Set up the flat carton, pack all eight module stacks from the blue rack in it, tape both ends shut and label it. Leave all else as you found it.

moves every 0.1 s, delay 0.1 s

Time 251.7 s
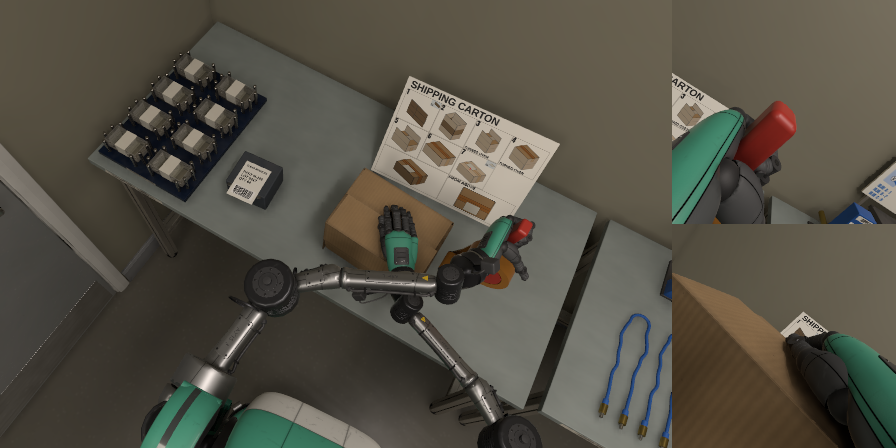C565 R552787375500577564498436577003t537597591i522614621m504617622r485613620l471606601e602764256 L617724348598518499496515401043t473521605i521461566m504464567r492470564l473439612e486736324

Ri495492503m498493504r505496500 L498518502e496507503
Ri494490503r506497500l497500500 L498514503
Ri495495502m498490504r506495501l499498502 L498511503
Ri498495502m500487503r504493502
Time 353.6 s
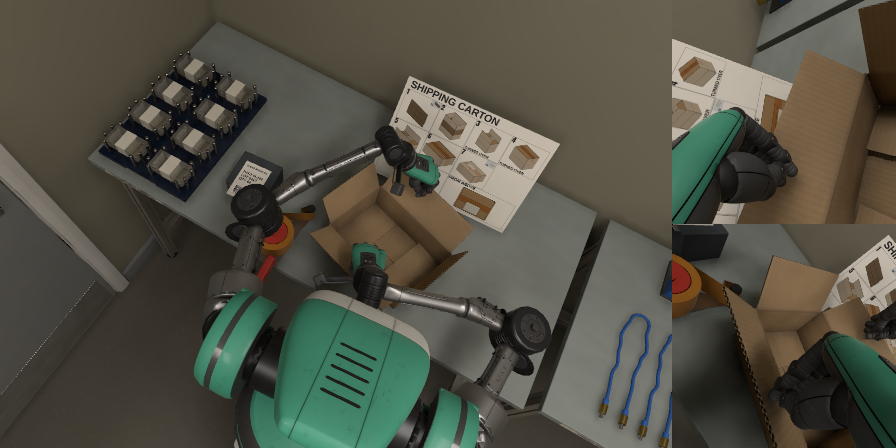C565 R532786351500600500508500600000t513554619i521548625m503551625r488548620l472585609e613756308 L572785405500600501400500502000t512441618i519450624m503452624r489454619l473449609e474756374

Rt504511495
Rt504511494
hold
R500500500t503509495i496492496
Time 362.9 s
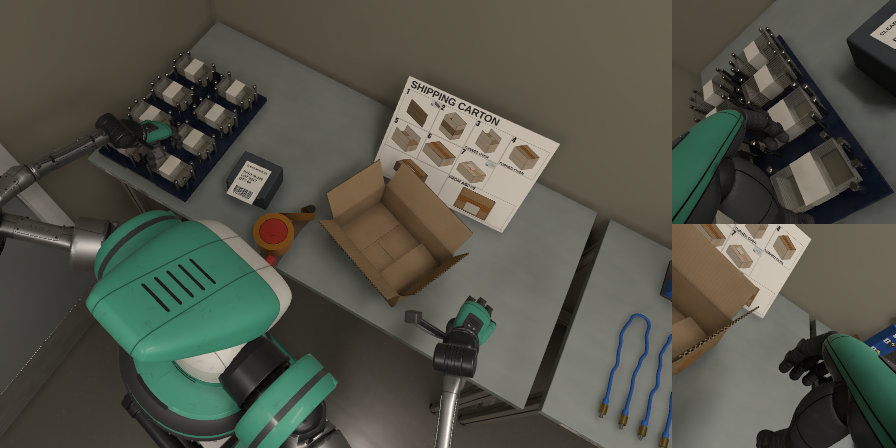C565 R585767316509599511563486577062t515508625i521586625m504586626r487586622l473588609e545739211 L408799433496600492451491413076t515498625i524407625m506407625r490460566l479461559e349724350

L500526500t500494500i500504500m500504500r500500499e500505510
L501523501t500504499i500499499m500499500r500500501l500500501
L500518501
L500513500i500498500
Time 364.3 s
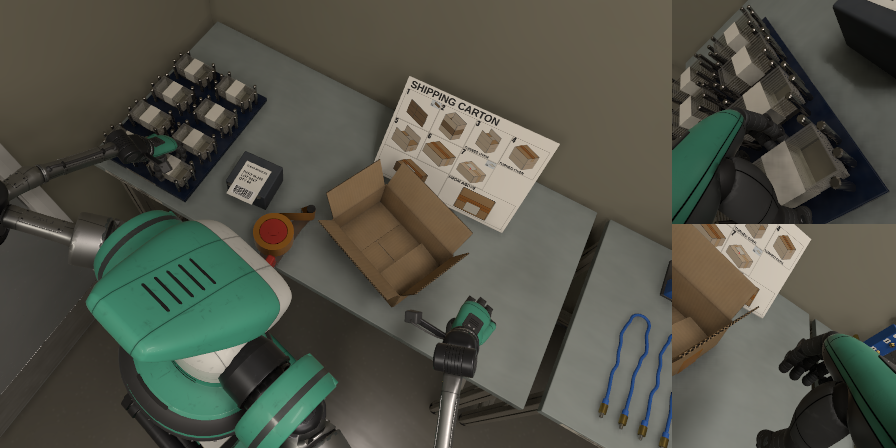C565 R585767316509599511563486577062t515508625i521586625m504586626r487586622l473588609e545739211 L408812433496600492451491413064t515492624i524412626m506414625r490460566l478461560e349726357

Lt500495500i500505500m500505500
Lt500496500i500505500m500505500
Lt500496500i500505500m500502500
Lt500501500i500505500m500500499
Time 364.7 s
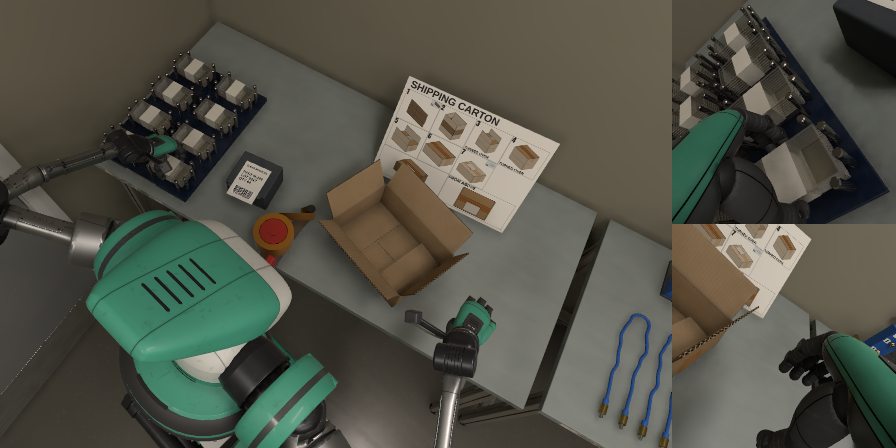C565 R585767316509599511563486577062t515508625i521586625m504586626r487586622l473588609e545739211 L408812433496600492451491413054t515487624i523418626m506419626r490460566l478461560e349726356

Lt500497500i500501500m500502499
Lt500490499i500504500m500506499r500500498l501500498
Lt501483498i499507499m500509499r500500497
Lt501482498i499508499l501500497
Lt501482497i499509499m500510498r500500497l501500497
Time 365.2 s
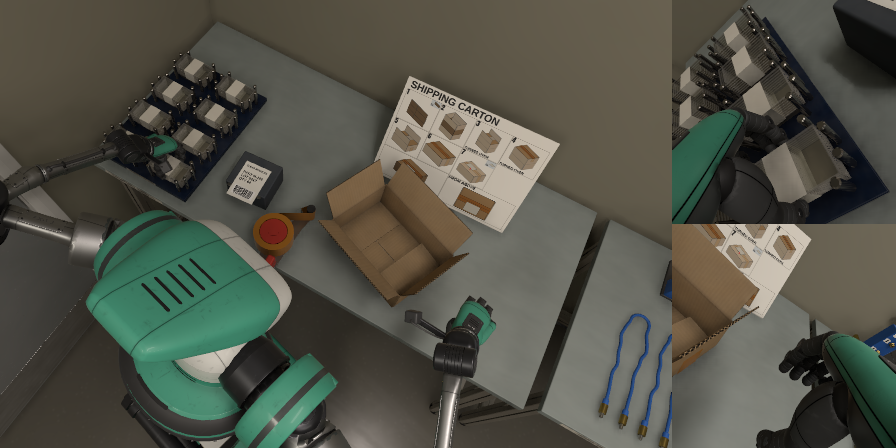C565 R585767316509599511563486577062t515508625i521586625m504586626r487586622l473588609e545739211 L408812433496600492451491413051t515486624i523420626m506420625r490460564l479461558e349726357

Lr500500497
Lr500500497l501500498
Lr500500497l500500498
hold
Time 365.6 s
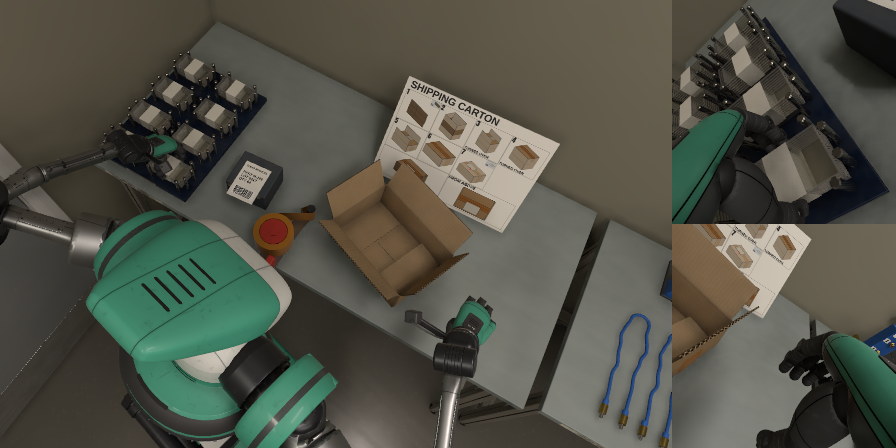C565 R585767316509599511563486577062t515508625i521586625m504586626r487586622l473588609e545739211 L408812433496600492451491413050t515485624i523420625m506420625r490460561l479461555e349726356

L500499500r500499497l500500498
L500495500
L500490500
L500485500r500499498l500499499
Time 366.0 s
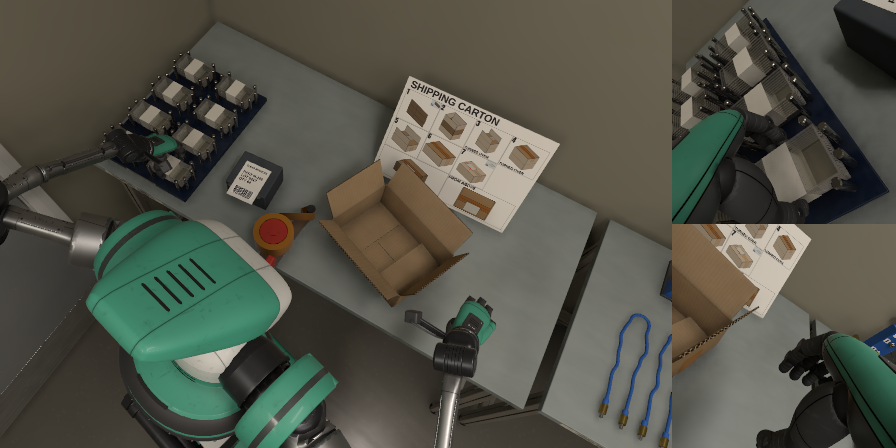C565 R584767316509599511563486577062t515508625i521586625m504586626r487586622l473588609e545739211 L408811433496600492451491413050t515485624i523420625m506420625r490459558l479461553e349726356

L500481501
L499479501
L499480500r499499499l500499499
L500483500
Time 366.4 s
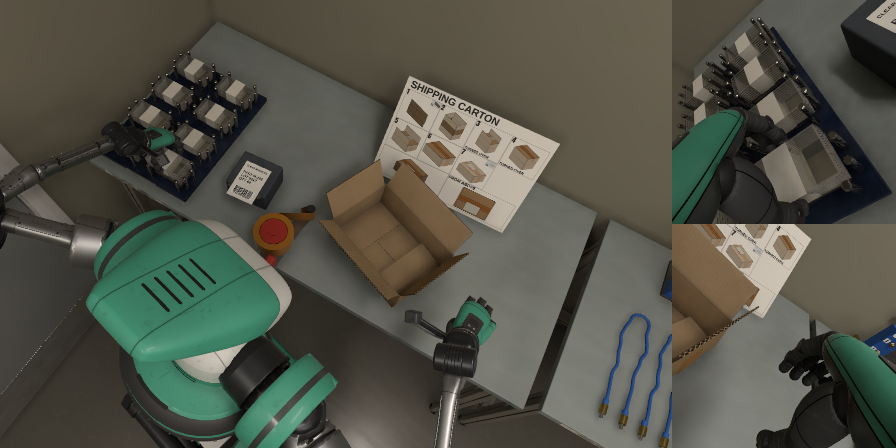C565 R585767316509599511563486577062t515508625i521586625m504586626r487586622l473588609e545739211 L408804433496600493451492413050t515485624i523420625m506420625r490458557l479460552e349724353

L500487500
L500493500
hold
hold
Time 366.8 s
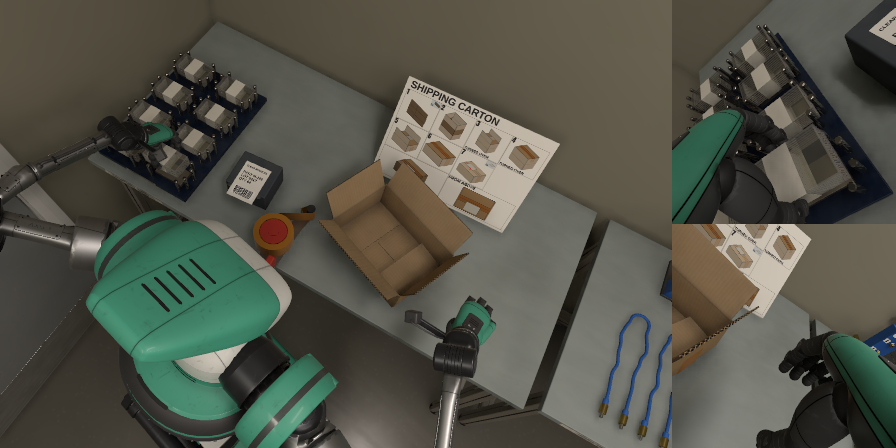C565 R585767316509599511563486577062t515508625i521586625m504586626r487586622l473588609e545739211 L408799433496600492451491413050t515485624i523420625m506420625r490458556l478459551e349723351

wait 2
L511494498500501500500e499503504
L524488496500502500500
L535482494500503500500
L541481492500503501500
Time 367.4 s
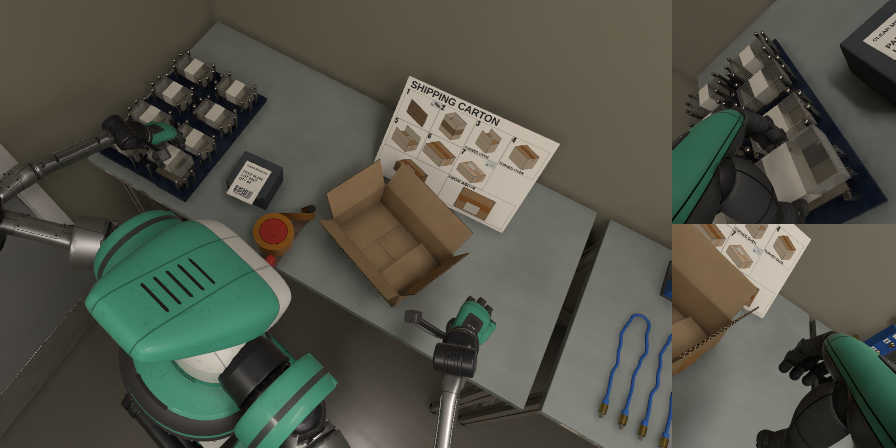C565 R584767316509599511563486577062t515508625i521586625m504586626r487586622l473588609e545739211 L413797432496600493450492414050t515485624i523420625m506420625r490458556l478459551e349724353

L545479491500504500500
L546478491500504500500
L546479492500504500500
L548481493500504500500e511514542
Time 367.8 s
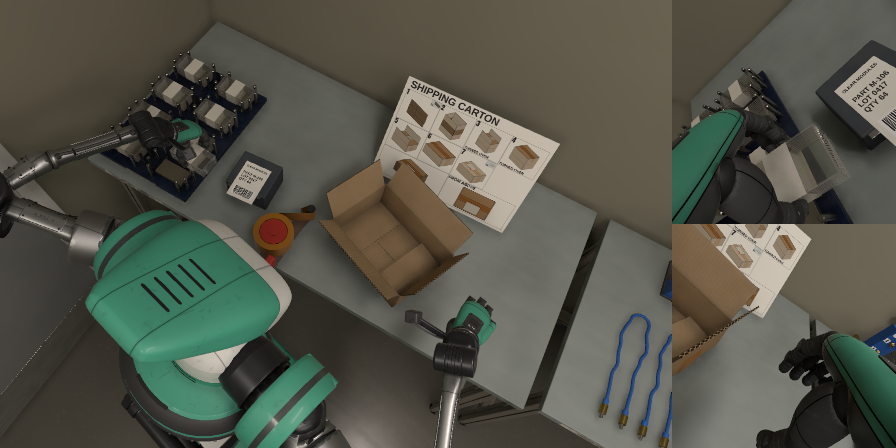C565 R585767316509599511563486577062t515508625i521586625m504586626r487586622l473588609e545739211 L430789429495600493445491417050t515485624i523420625m506420625r490458556l478459551e351725363

L549482493500504499500
L549483492500504499500
L548484492500504500500
L548486491500504500500
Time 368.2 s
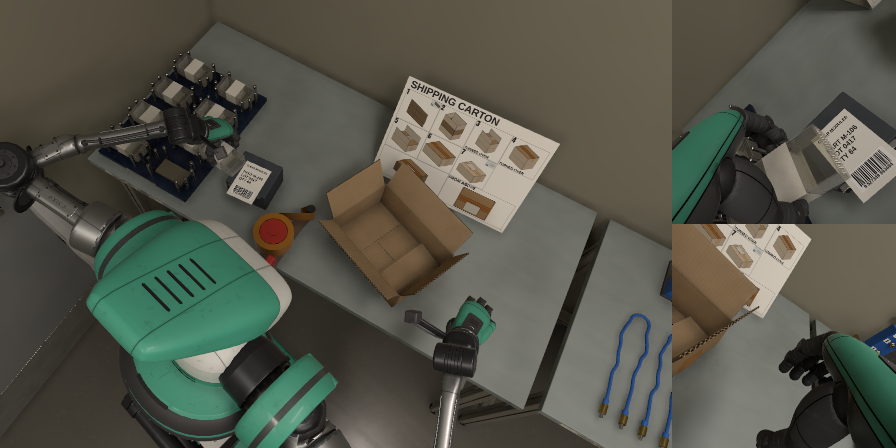C565 R584767316509599511563486577062t515508625i521586625m504586626r487586622l473588609e545739211 L448782426495600493441492420050t515485624i523420625m506420625r490458556l478459551e357731381

L548488492500504500500
L549489492500504500500
L550489493500504500500e555534542
L550489494500505500500
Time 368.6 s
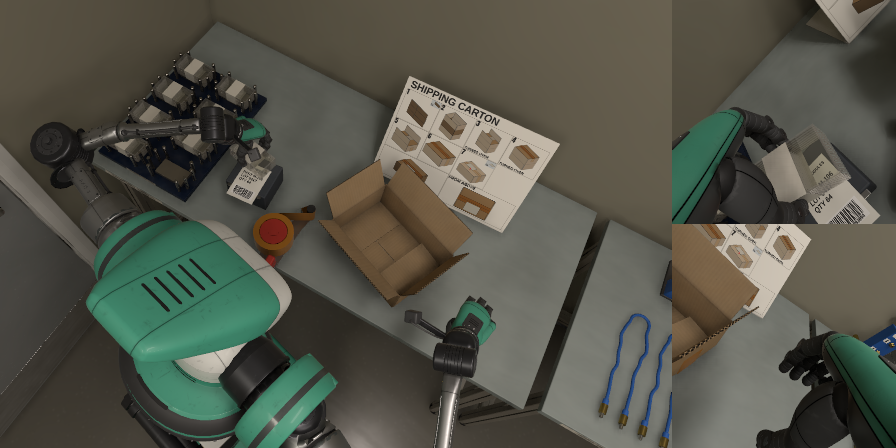C565 R584767316509599511563486577062t515508625i521586625m504586626r487586622l473588609e545739211 L470776422494600493436491423050t515485624i523420625m506420625r490458556l478459551e374745402

L550490494500505500500
L550493494500504500500
L550493494501504499500t502483497m499510498r500499500l500499500
L550493494501504499500
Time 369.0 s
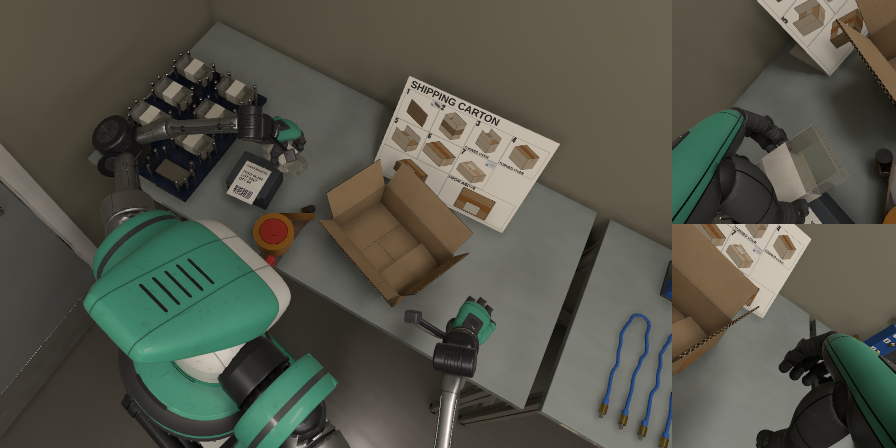C565 R584767316509599511563486577062t515508625i521586625m504586626r487586622l473588609e545738211 L491772420493600493432490427050t515485624i523420625m506420625r490458556l478459551e399755414

L550494493500504499500e552501507
L550495491500504500500
L549496487501505500500
L547495483501504499500
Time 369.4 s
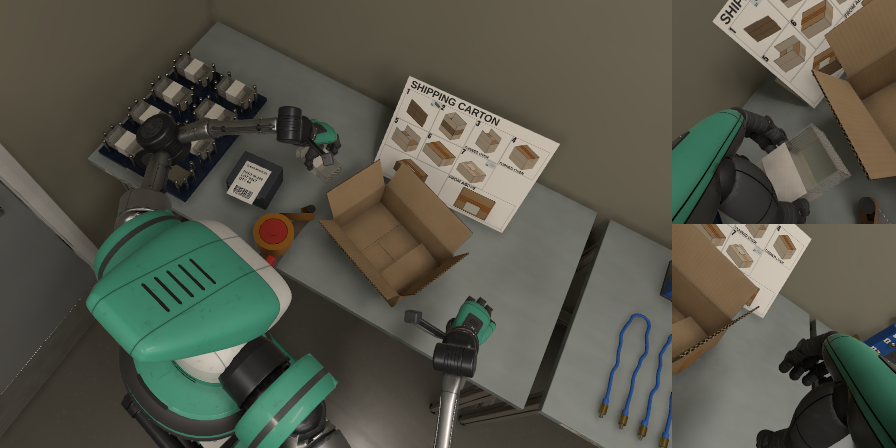C565 R584767316509599511563486577062t515508625i521586625m504586626r487586622l473588609e545740211 L509770417493600493428491431050t516485624i523420625m506420625r490457556l478458551e421756417

L541499479500503499500
L535502476
L530504473
L528505470501501499500e527497491
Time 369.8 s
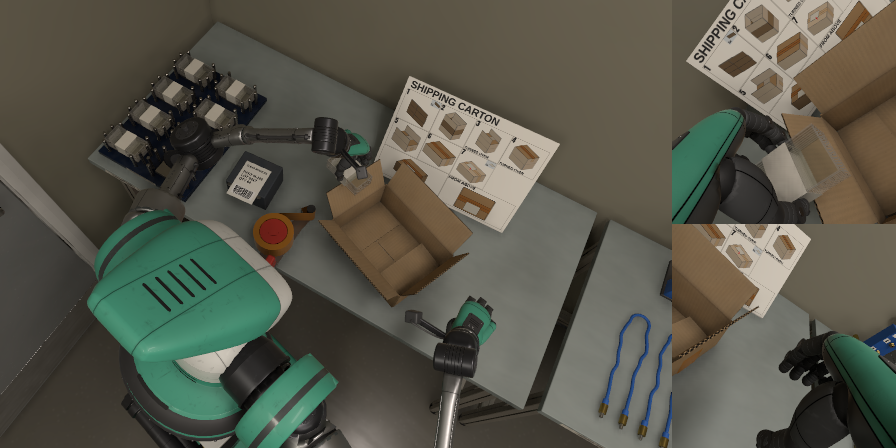C565 R585767316509599511563486577062t515508625i521586625m504586626r487586622l473588609e545740211 L529769409492600494425490435050t516485624i523420625m506420625r490457556l478458551e439755415

L526506468
L524508466500501499500t500483498i500509499
L521508465
L520508464
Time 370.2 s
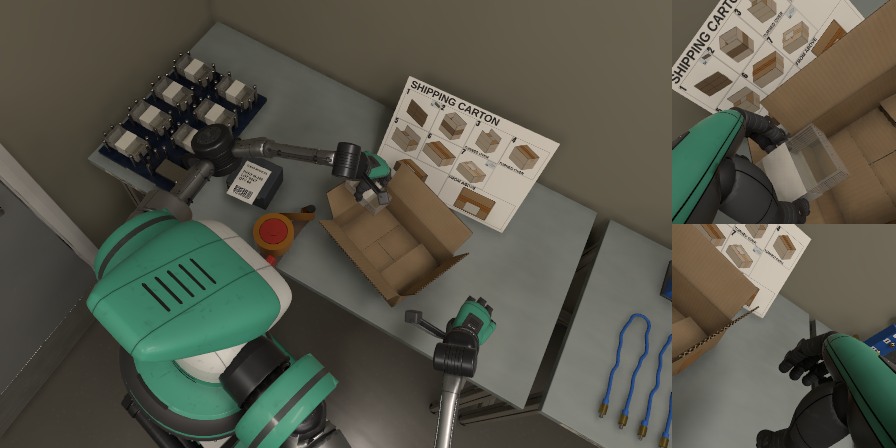C565 R585767316509599511563486577062t515508625i521586625m504586626r487586622l473588609e545739211 L540772396493600495424491436050t516485624i523420625m506420625r490457556l478458551e451755410

L520508465
L520510464500501500500e523499484
L519512465e520492487
L518514465500501499500
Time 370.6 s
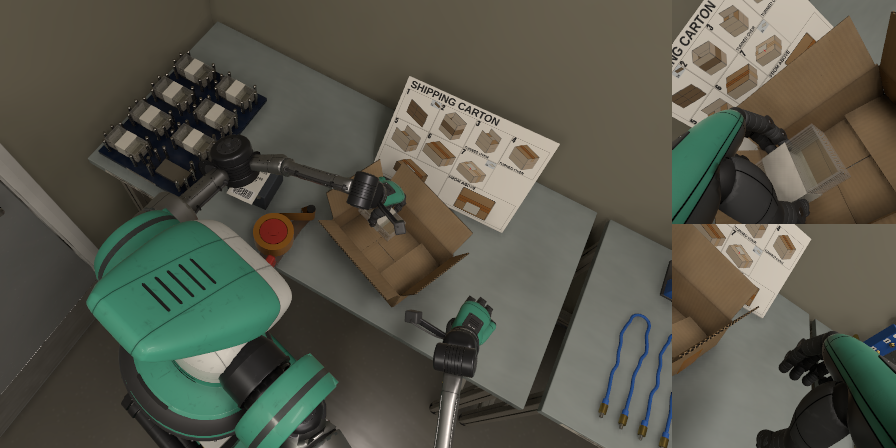C565 R585767316509599511563486577062t515508625i521586625m504586626r487586622l473588609e545739211 L549776381493600494423491436050t516485624i524420625m506421625r490457556l478458551e461755404

L515519471e516501488
L512522477500501500500
L509525483t499482497m500509498
L507525485
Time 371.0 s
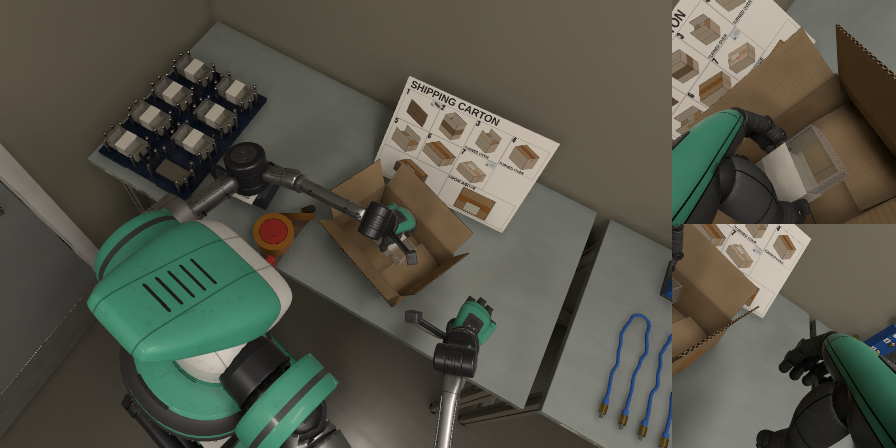C565 R585767316509599511563486577062t515508625i521586625m504586626r487586622l473588609e545740211 L555784369493600495423491437050t516485624i524420625m506421625r490457556l478458551e468755399

L505522490
L502517494
L500510499
hold
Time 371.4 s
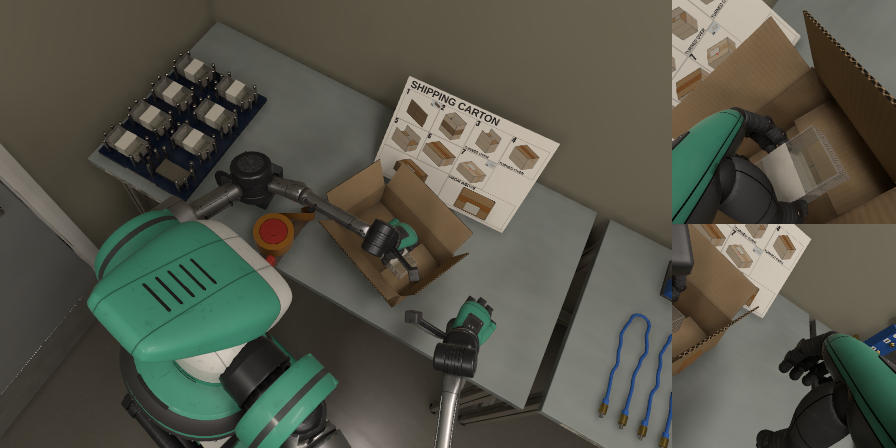C565 R585767316509599511563486577062t515508625i521586625m504586626r487586622l473588609e545740211 L558792364493600495423491437050t514485624i524420625m506420625r490457556l478458551e470759396

hold
Lt502482497
L500500499
L501507498
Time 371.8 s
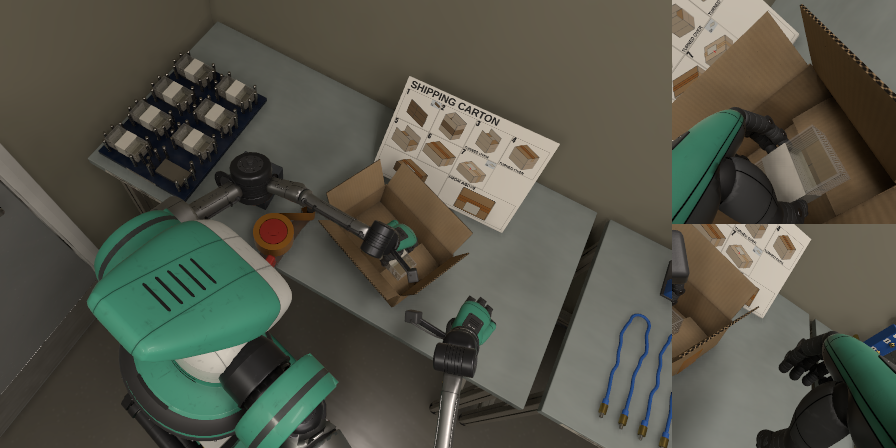C565 R585767316509599511563486577062t515508625i521586625m504586626r487586622l473588609e545740211 L558794364493600495423491437050t514485624i524420625m506420625r490457556l478458551e470760396

L502515496
L504522494
L504526493e501509495
L504530495
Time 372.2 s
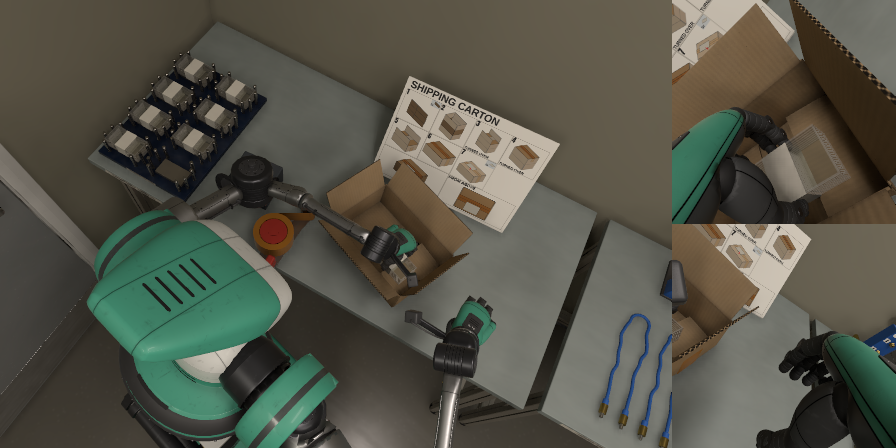C565 R585767316509599511563486577062t515508625i521586625m504586626r487586622l473588609e545740211 L558799363493600495423491437050t515485624i524420625m506420625r490457556l478458551e470762395

L503530497
L502524498
L500517500
L500513500
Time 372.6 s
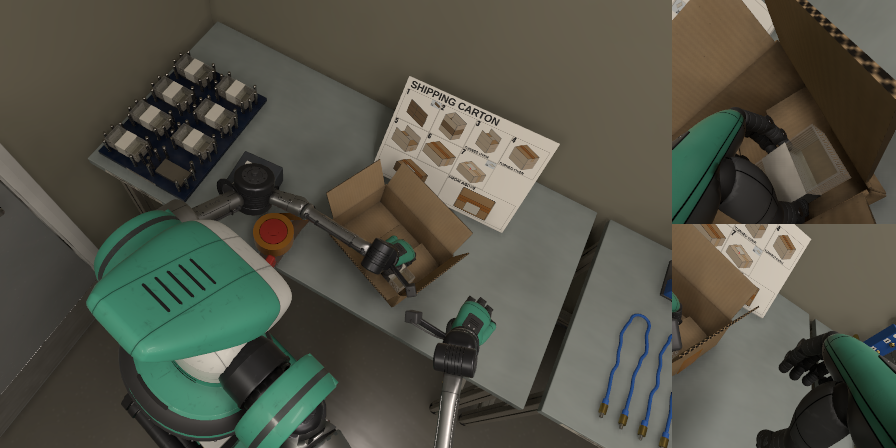C565 R585767316509599511563486577062t515508625i521586625m504586626r487586622l473588609e545739211 L560811361493600495423491437050t515485624i524420625m506420625r490457556l478458551e470767392

L499512501
L500509500
L500507500
hold
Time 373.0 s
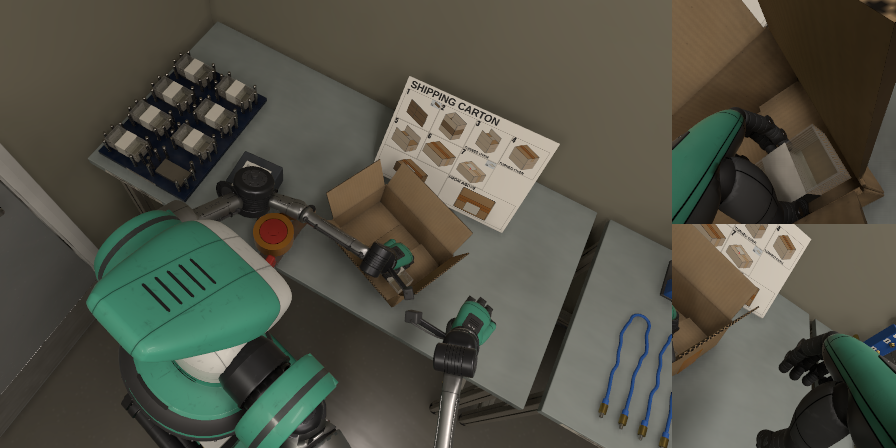C565 R585767316509599511563486577062t515508625i521586625m504586626r487586622l473588609e545739211 L560816361493600495423491437050t515485624i524420625m506420625r490457556l478458551e470769392

L499501500
hold
hold
Lt501487498i499507499m500507499
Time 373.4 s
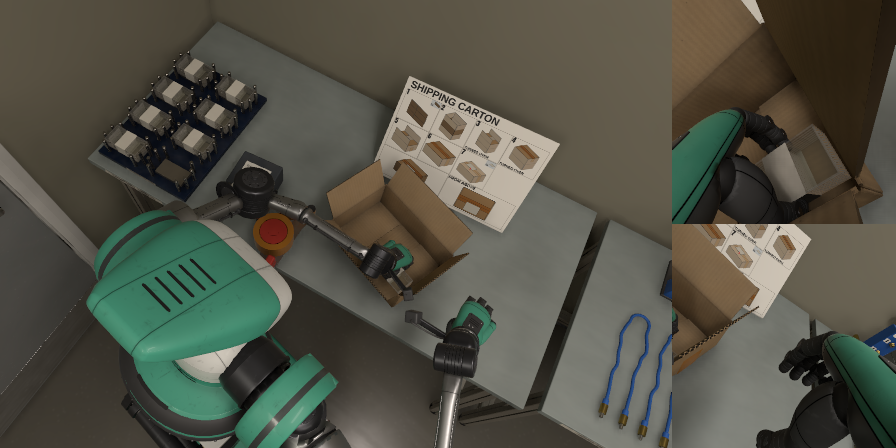C565 R585767316509599511563486577062t515508625i521586625m504586626r487586622l473588609e545739211 L560817361493600495423491437050t515485624i524420625m506420625r490457556l478458551e470769392

Lt500495500i500502500m500502500
Lt500501500i500499500m500499500
Lt500501500i500499500m500499500
Lt500501500i500498500m500498500
Lt500502500i500497500m500498500
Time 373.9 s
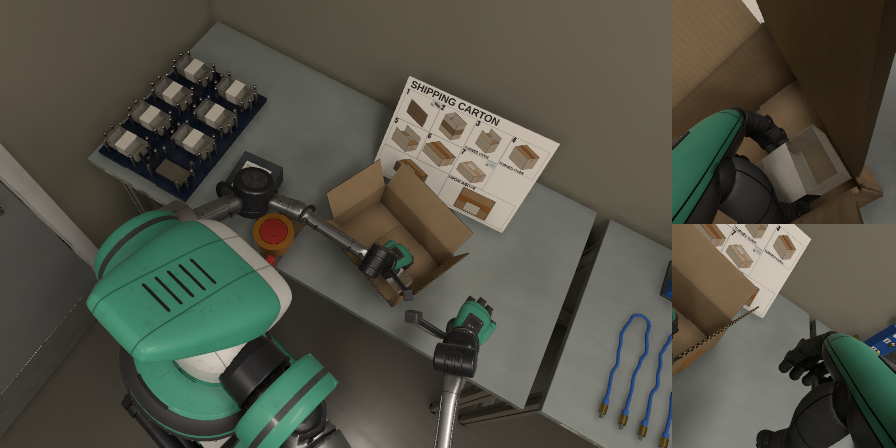C565 R585767316509599511563486577062t515508625i521586625m504586626r487586622l473588609e545739211 L560817361493600495423491437053t515487624i524419625m506419626r490457556l478458551e470769392

Lt500505500i500495500m500495500r500501501l500501501
Lt500506500m500496500r500500503l500500503
Li500498500m500498500r500502506l501502505
Lt500504500r500501504l501501503
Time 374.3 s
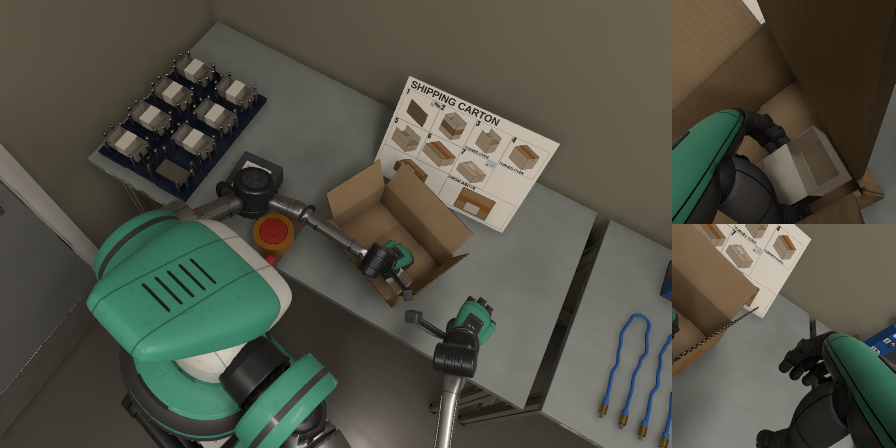C565 R585767316509599511563486577062t515508625i521586625m504586626r487586622l473588609e545739211 L560817361493600495423491437061t515491625i524415625m506415626r490458557l478459552e470769392

L500500500r500503504l501502504
Lr500502503
Lr500501503l501501503
Lt501500500r500500502
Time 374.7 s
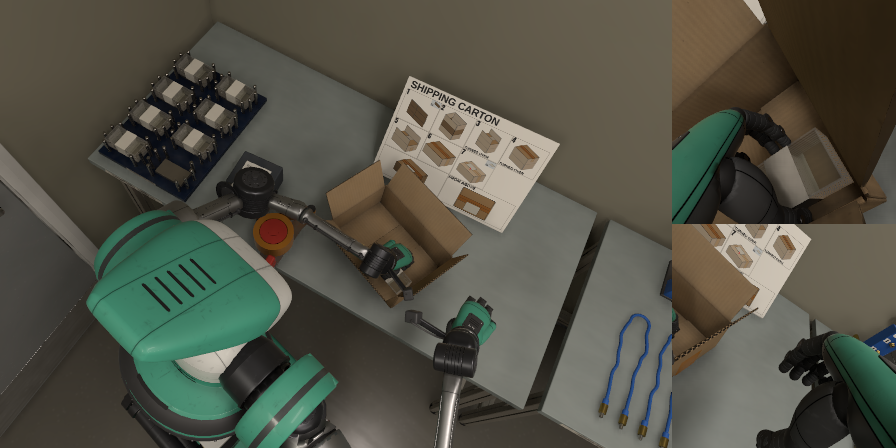C565 R585767316509599511563486577062t515508625i521586625m504586626r487586622l473588609e545739211 L560817361493600495423491437064t515494625i524414625m506415626r490460563l479461557e470769392

Ll500500502
L500498500r500499502
L500492500t500499499
L499484500e501491503
L499476500t500499500
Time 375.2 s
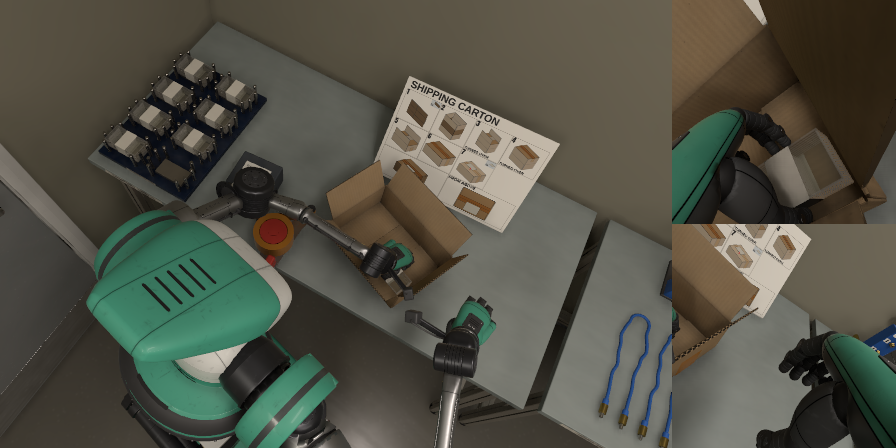C565 R585767316509599511563486577062t515508625i521586625m504586626r487586622l473588609e545739211 L560816361493600495423491437064t515493624i524414625m506415626r490460566l479461560e470769392

L499470500
L500468499
L500468499
L499467500
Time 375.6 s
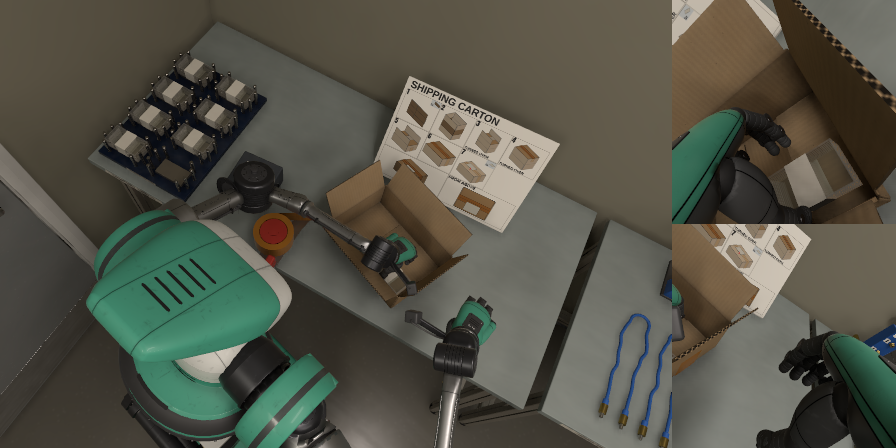C565 R585767316509599511563486577062t515508625i521586625m504586626r487586622l473588609e545739211 L560807361493600495423491437063t515492624i524414625m506415626r490459566l479461560e471764393

L498467502e502483503
L495466509
L490465519
L484469530500499500500
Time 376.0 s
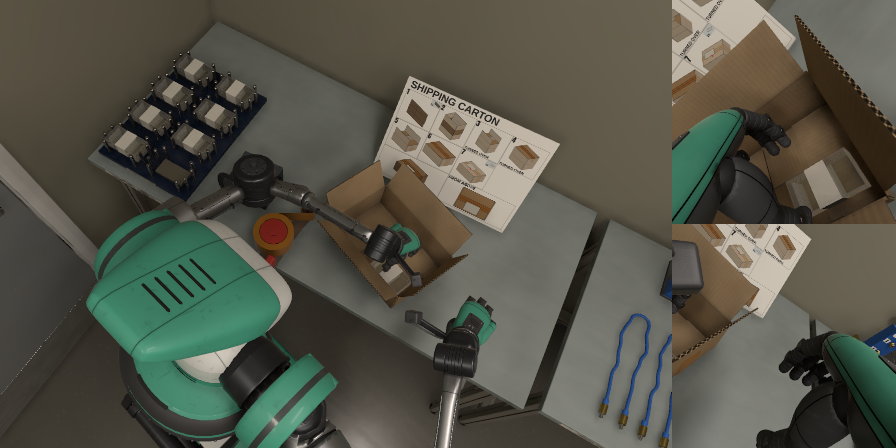C565 R585767316509599511563486577062t515508625i521586625m504586626r487586622l473588609e545739211 L559793362493600495422491437063t515492624i524414625m506415626r490459566l479461560e471758395

L482475534
L487486524
hold
hold
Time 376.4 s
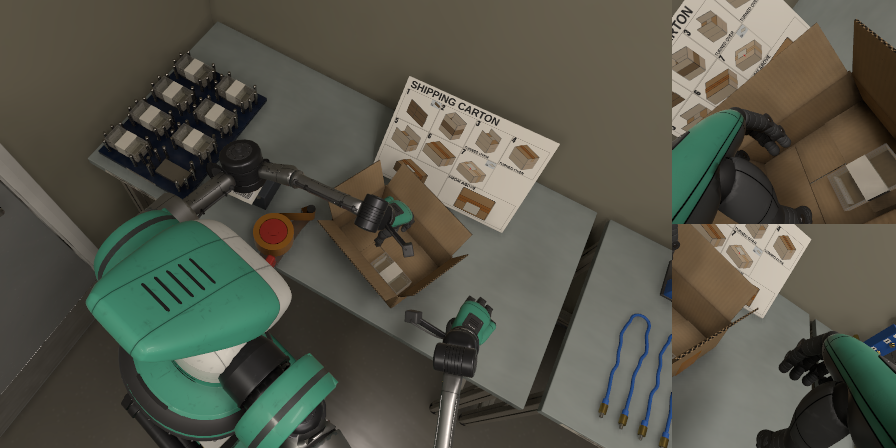C565 R584767317509599511563486577062t515508625i521586625m504586626r487586622l473588609e545739211 L553781374494600495423492437063t515492624i524414625m506415626r490459566l479461560e465755401

hold
hold
L489493520500499500500t500503500i500497500m500497500
L478488539t500506500i500494500m500494500e473495520
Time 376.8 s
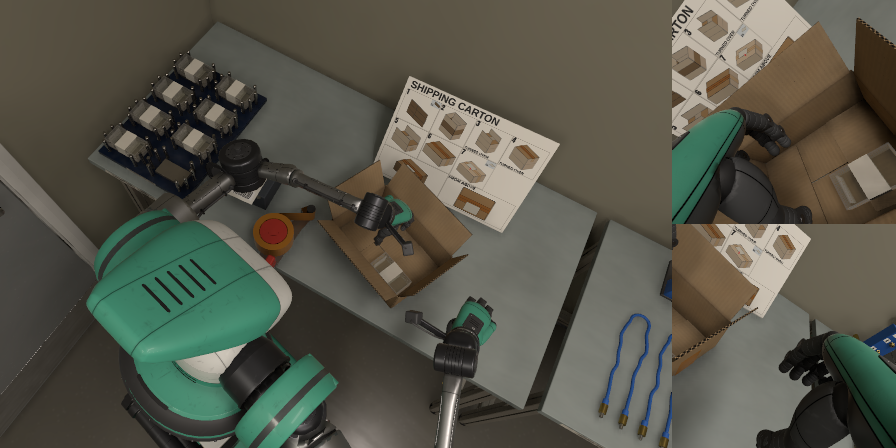C565 R585767316509599511563486577062t515508625i521586625m504586626r487586622l473588609e545739211 L553781374493600495423491437063t515492624i524414625m506415626r490459566l479461560e465755401

L472486548499498500500
L472487546
L470489545500498500500
L468491543
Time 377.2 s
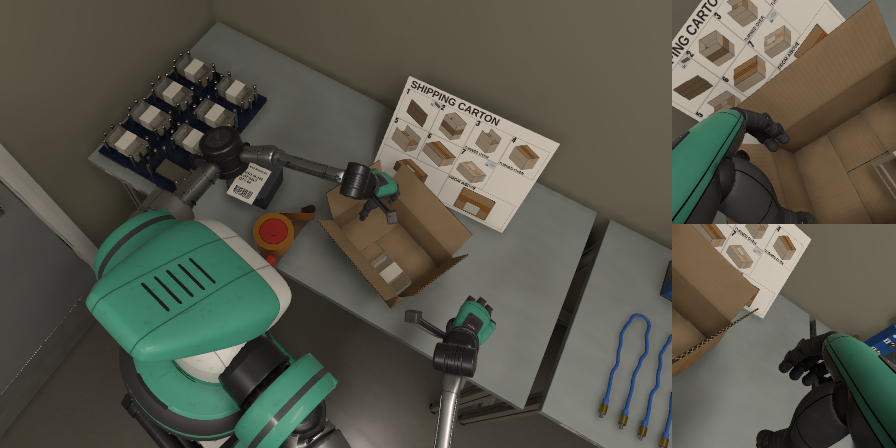C565 R584767317509599511563486577062t515508625i521586625m504586626r487586622l473588609e545739211 L543776391494600494424491435074t515498624i524408625m506409626r490459566l479461560e452753410

L465493542e460498515
L461495539500499501500
L457497534500497500500
L453500528500496500500
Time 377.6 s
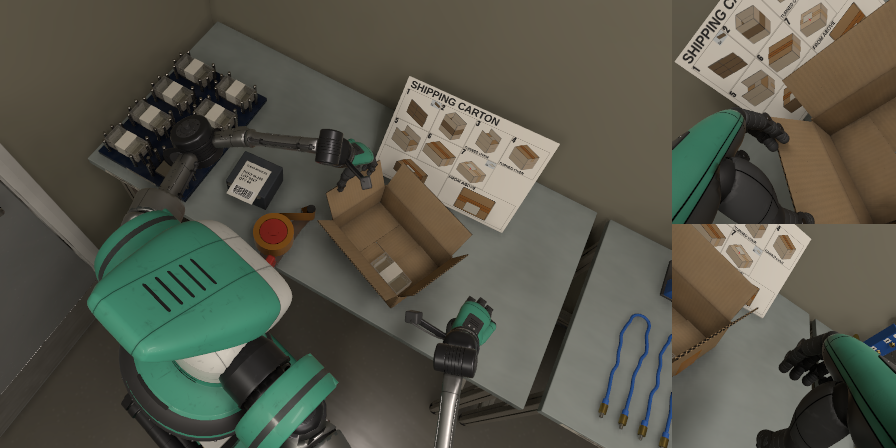C565 R585767316509599511563486577062t515508625i521586625m504586626r487586622l473588609e545740211 L529773409494600494425491434075t515498624i524408625m506409626r490459566l479461560e436753416

L451502524500496501500
L451503521500496501500
L451505520500495501500e449496496
L452507520500495501500
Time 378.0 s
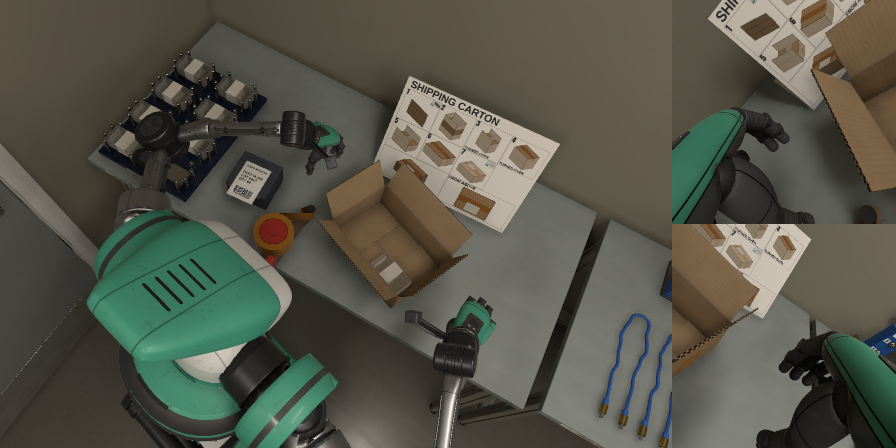C565 R585767316509599511563486577062t515508625i521586625m504586626r487586622l473588609e545740211 L509774419494600494429492430075t515498624i524408625m506409626r490459566l479461560e415755417

L451507520500495500500
L450510520499496500500
L450510521499496500500
L451511521500495501500
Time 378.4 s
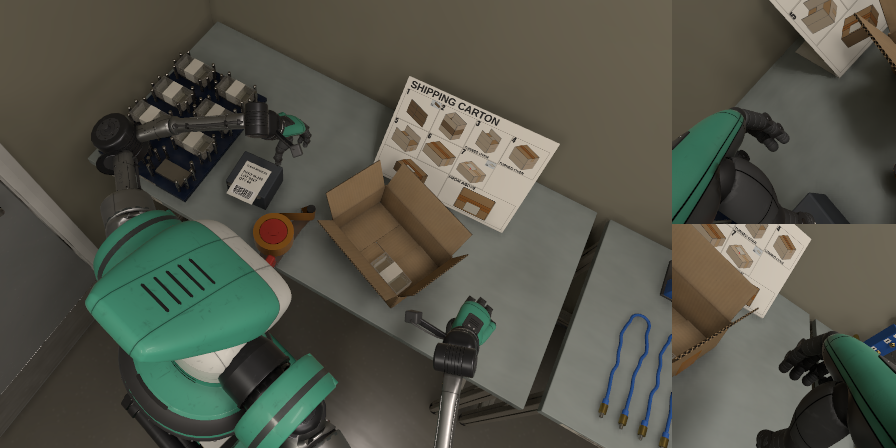C565 R585767316509599511563486577062t515508625i521586625m504586626r487586622l473588609e545739211 L488777428495600494434492425075t515498624i524408625m506409626r490459566l479461560e393752413

L452511520500495501500
L453511519500496500500
L453510518500497500500
L453509518500497500500
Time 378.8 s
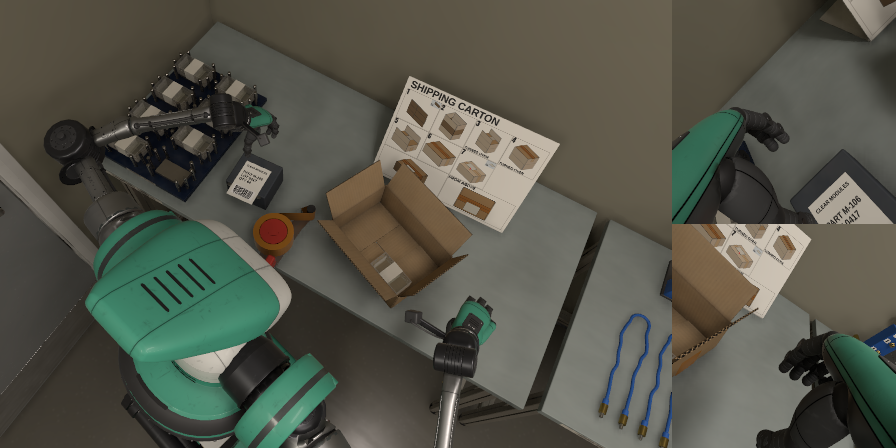C565 R585767316509599511563486577062t515508625i521586625m504586626r487586622l473588609e545739211 L471782435495600493439491421075t515498624i524408625m506409626r490459566l479461560e373745402

L454510519500497500500e474483470
L456512521500496500500
L457514520500496500500
L456516518500497501500
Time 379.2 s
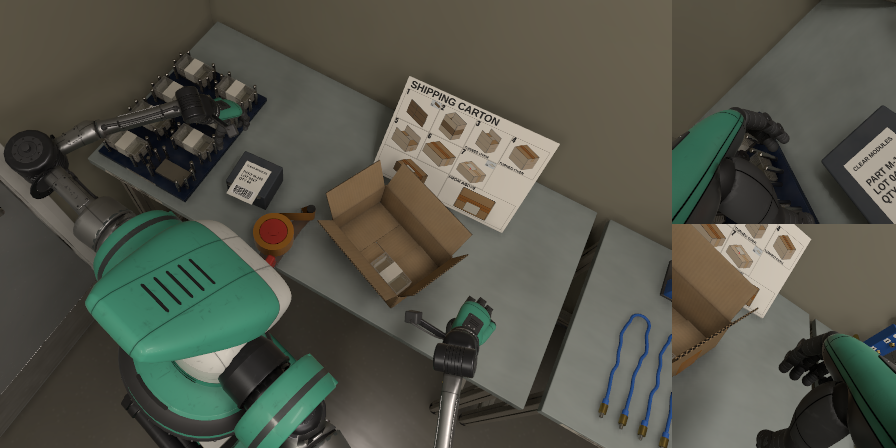C565 R584767316509599511563486577062t515508625i521586625m504586626r487586622l473588609e545739211 L450786444496600493443492418075t515498624i524408625m506409626r490459566l479461560e361737389

L455517518500497501500
L456519518500496500500
L461522516500495500500
L468525513500495500500
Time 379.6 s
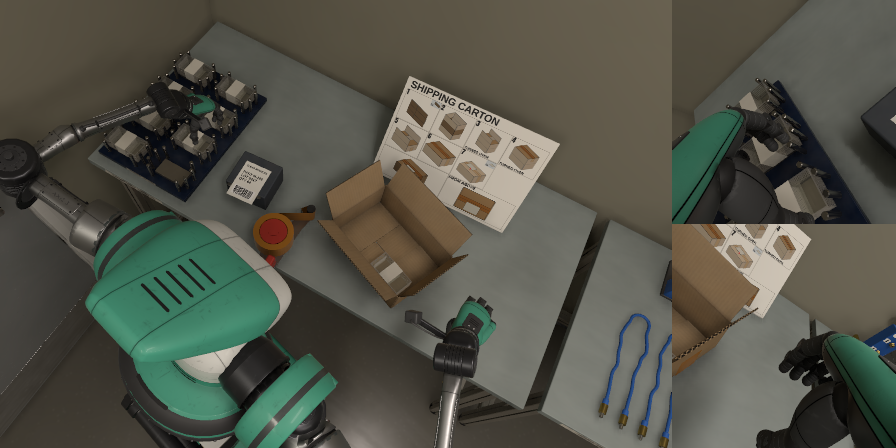C565 R585767316509599511563486577062t515508625i521586625m504586626r487586622l473588609e545739211 L431794452495600493447491416075t515498624i524408625m506409626r490459566l479461560e356732380

L480526508
L490525504
L496523501
L497522499
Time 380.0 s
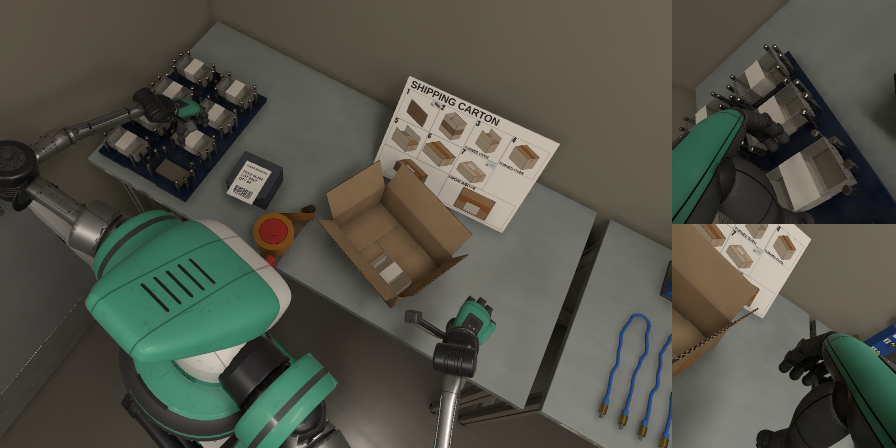C565 R584767316509599511563486577062t515508625i521586625m504586626r487586622l473588609e545739211 L422804456496600492451491414075t515498624i524408625m506409626r490459566l479461560e356731379

L498518499
L499513499
L500507500
hold
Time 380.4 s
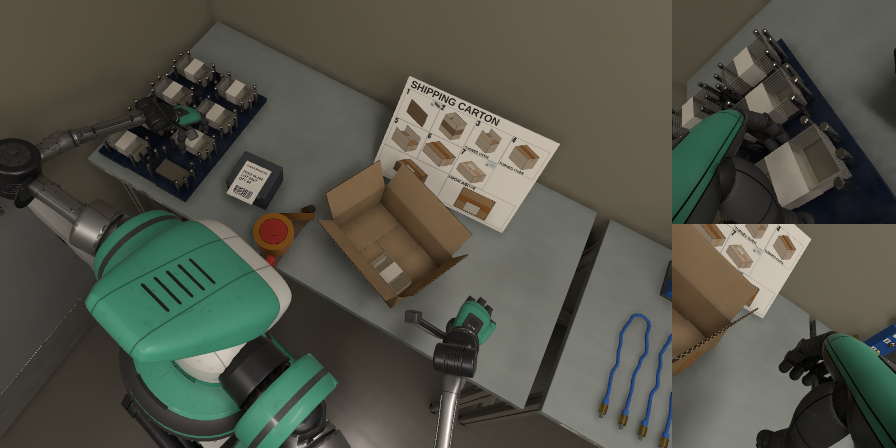C565 R584767316509599511563486577062t515508625i521586625m504586626r487586622l473588609e545739211 L421812456496600492451491413075t515498624i524408625m506409626r490459566l479461560e356731381

hold
hold
Lt500495500i500505500m500505500
hold
Lt500495500i500505500m500505500
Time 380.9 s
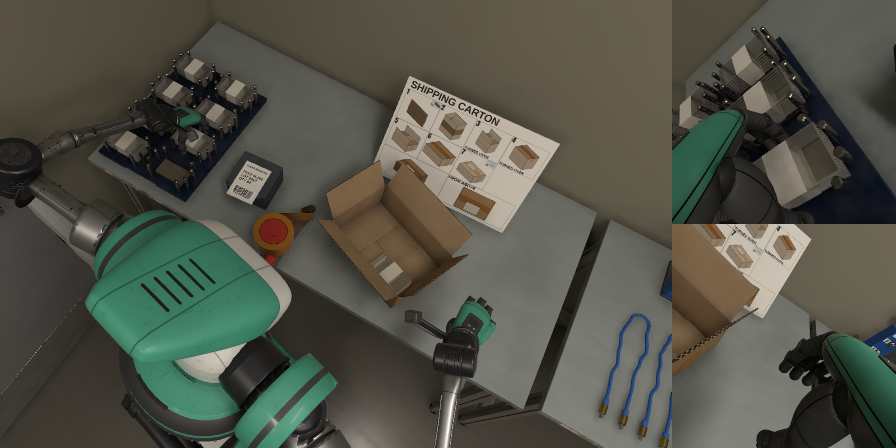C565 R585767316509599511563486577062t515508625i521586625m504586626r487586622l473588609e545739211 L421813456496600492451491413070t515496624i524411625m506411626r490459566l479461560e357732381

Lt500495500i500505500m500505500
Lt500496500i500505500m500505500
Lt500496500i500505500m500505500
Lt500496500i500505500m500505500
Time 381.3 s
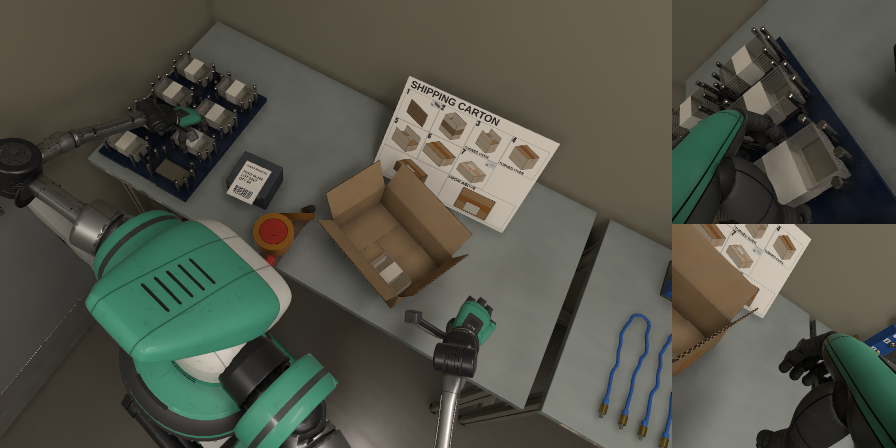C565 R585767316509599511563486577062t515508625i521586625m504586626r487586622l473588609e545739211 L421813456496600492451491413058t515491624i524417625m506417626r490459566l479461560e357732381

Lt500496500i500505500m500505500
Lt500496500i500505500m500501500
Lt500499500i500501500m500501500
Lt500493500i500503500m500504499r500500499l500500499
Lt500486498i499506499m500508498r500500497l501500497
Lt501482498i499509499m500510498
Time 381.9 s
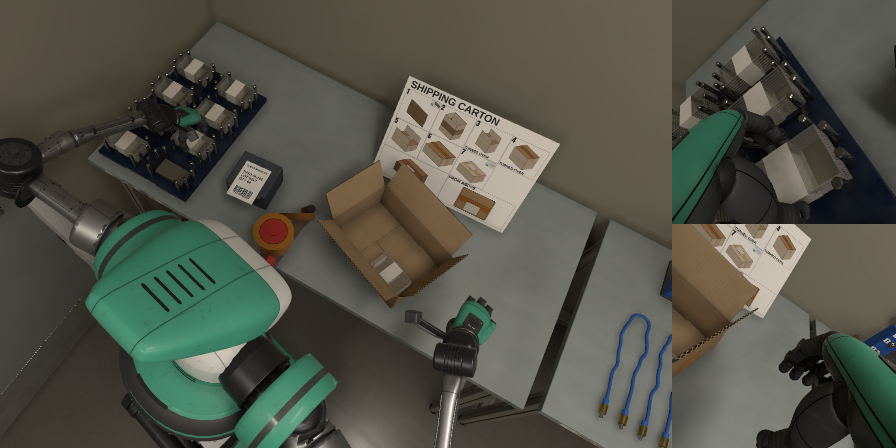C565 R585767316509599511563486577062t515508625i521586625m504586626r487586622l473588609e545739211 L421813456496600492451491413052t515487625i524420626m506420626r490459566l478461559e357732381

Lm500509498r500500497l501499497
Lt501483498i499510499m500511498r500500497l501500497
hold
Lr500500497l500500498
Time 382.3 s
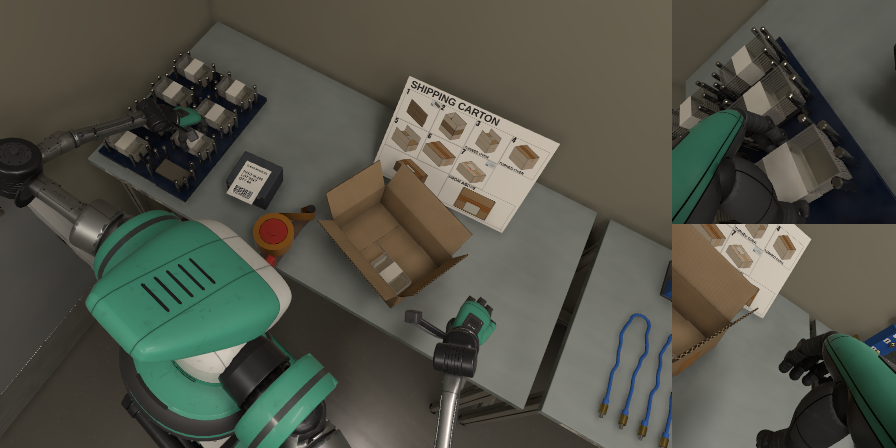C565 R585767316509599511563486577062t515508625i521586625m504586626r487586622l473588609e545739211 L421813456496600492451491413050t515486625i524421625m506421625r490459562l479461556e357732381

Lr500500497l500500498
hold
L500496499t501482497r500499497l500499498
L500490499
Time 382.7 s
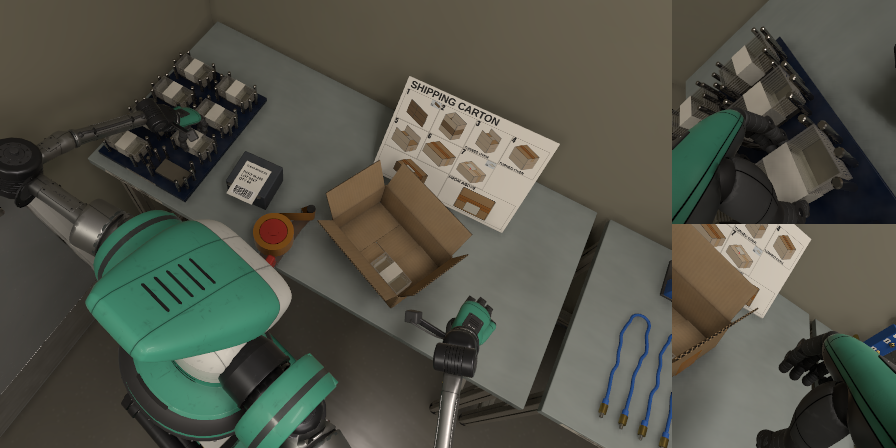C565 R585767316509599511563486577062t515508625i521586625m504586626r487586622l473588609e545739211 L421813456496600492451491413050t515486625i523421625m506421626r490460559l479461553e357732381

L500483500
L500477500e497500494
L501474499r500499499l500499499
L502472499500501500500
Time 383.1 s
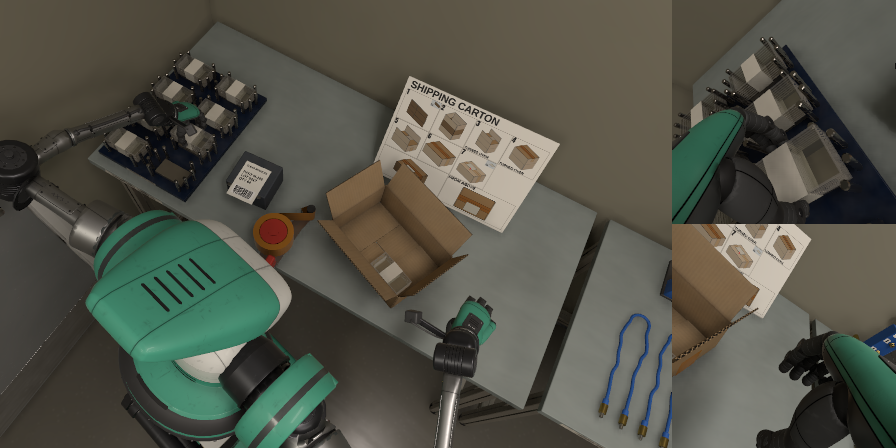C565 R585767316509599511563486577062t515508625i521586625m504586626r487586622l473588609e545739211 L421807456496600492451491413050t515486624i523421625m506421626r490459557l479460552e356731379

L511471496500503500500
L526470491500504500500r499499499
L538472486500505500500
L544476483500505500500
